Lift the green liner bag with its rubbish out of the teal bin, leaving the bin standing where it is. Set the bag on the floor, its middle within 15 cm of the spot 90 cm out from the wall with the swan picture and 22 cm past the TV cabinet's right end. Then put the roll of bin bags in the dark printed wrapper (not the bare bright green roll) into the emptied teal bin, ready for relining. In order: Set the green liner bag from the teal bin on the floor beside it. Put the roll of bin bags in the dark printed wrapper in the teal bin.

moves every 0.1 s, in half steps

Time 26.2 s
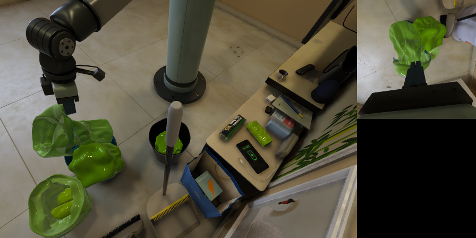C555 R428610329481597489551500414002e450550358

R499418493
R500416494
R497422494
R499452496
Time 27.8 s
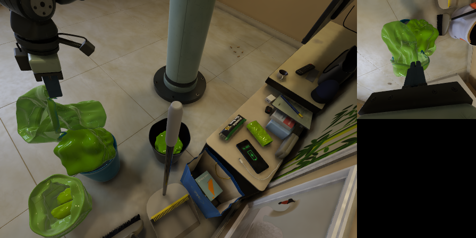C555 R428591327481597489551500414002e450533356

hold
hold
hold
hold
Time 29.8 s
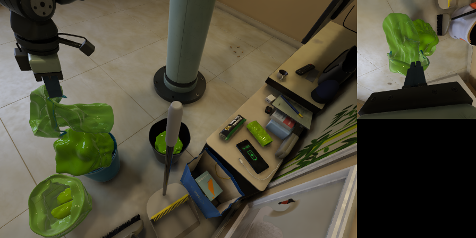C555 R428591327481597489551500414002e450533356

hold
hold
hold
hold
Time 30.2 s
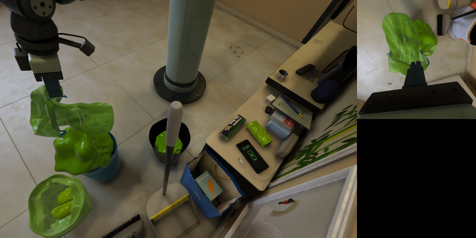C555 R428591327481597489551500414002e450533356

hold
hold
hold
R500502547500492500500
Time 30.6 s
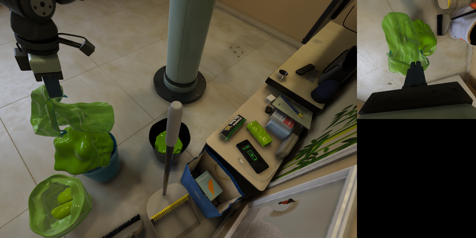C555 R428591328481597489551500414002e450533356

R503502593500486500500
R504502620500482500500
R504504618500480500500
R503504622501480499500
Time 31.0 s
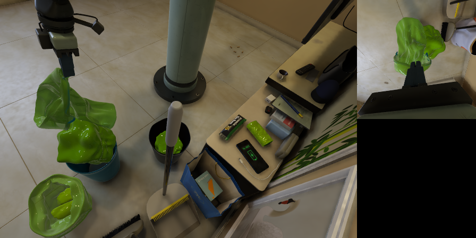C555 R429591351483597486562500421002e451534378

R504504620501480499500
R503504619501482501500
R503504616501482501500
R503502616500480500500
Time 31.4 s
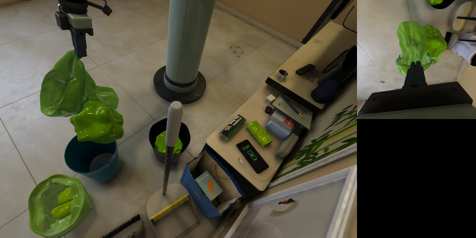C555 R430592375484597484572500430002e452534402

R504504618500480500500
R504514618500480500500
R503532608501480499500
R503562588501484499500
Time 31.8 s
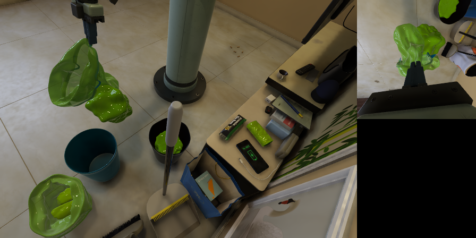C555 R430595396487597482580500440002e453537426

R503586561501492501500
R499606534
R500614514
R500618503
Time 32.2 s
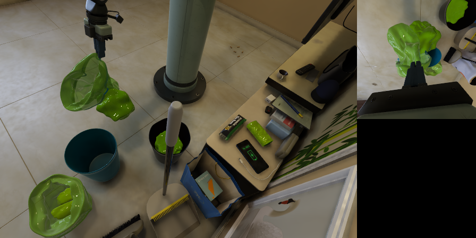C555 R431619404487597482582500443002e454554433

R501616501
R500618500
R500616500
R500616500
